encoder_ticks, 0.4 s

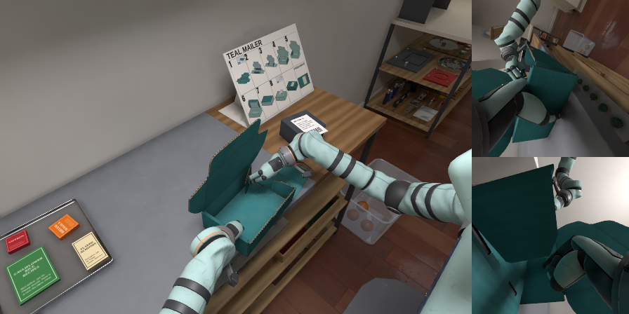R joints 36 29 -10 87 106 -72 -71, 577 -128 898, 57 38 -73, -13 92 38, 0, tips 18 37 67, 14 41 105, 5 36 63. L joints 56 46 -57 108 69 -53 -7, 501 45 865, 42 -2 -91, -11 99 -8, 6, tips 12 -29 104, 17 -48 104, 3 -48 104. Torso joints 234. Base. Camera 170 332 1575, 52 -51 -68, -70 -72 0
2457,2378,1933,3039,3254,1232,1240,0,18,37,67,14,41,105,5,36,63,2684,2573,1397,3272,2832,1441,1972,6,12,-29,104,17,-48,104,3,-48,104,234,0,0,2048

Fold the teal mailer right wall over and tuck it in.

2459,2422,1930,3088,3280,1210,1310,0,18,38,68,14,40,105,5,36,62,2674,2570,1403,3286,2792,1426,2012,0,15,-49,97,17,-38,100,4,-44,103,234,0,0,2048
